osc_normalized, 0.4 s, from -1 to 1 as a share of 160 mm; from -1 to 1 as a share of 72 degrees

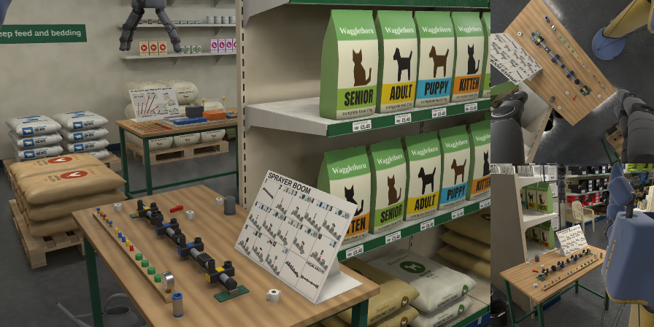R 454 -661 1548, 0 3 -100, -1 100 3, 152, tips 0 -92 177, 15 90 178, -15 90 178. Base. Camera -946 -1317 1584, 93 23 -28, 24 -97 -1

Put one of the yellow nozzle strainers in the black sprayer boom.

[-0.112, -0.054, -0.166, 0.035, 0.001, 0.011, -1.00, 0.000, 0.000, 0.000, 0.000, 0.000, 0.000, 0.000, 0.000, 0.000, 0.000, 0.000, 0.000]
